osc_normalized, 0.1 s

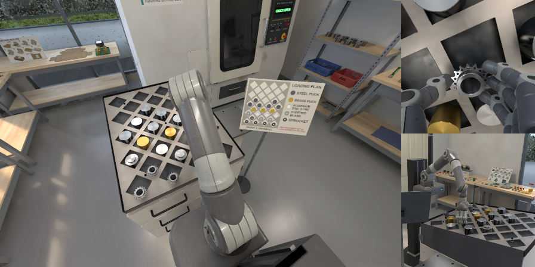R 677 -188 71, 12 0 -99, 33 -94 4, 61, tips 0 -39 175, 30 33 177, 0 45 178, -30 32 177. Base. Head -27 48. Camera 12 120 798, 60 -31 -74, -45 -89 0

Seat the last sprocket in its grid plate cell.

[-0.008, -0.002, 0.087, 0.000, 0.000, 0.000, 0.39, 0.000, 0.000, 0.000, 0.000, 0.000, 0.000, 0.000, 0.000, 0.000, 0.000, 0.000, 0.000, 0.000, 0.000, 0.000, 0.000, 0.000]
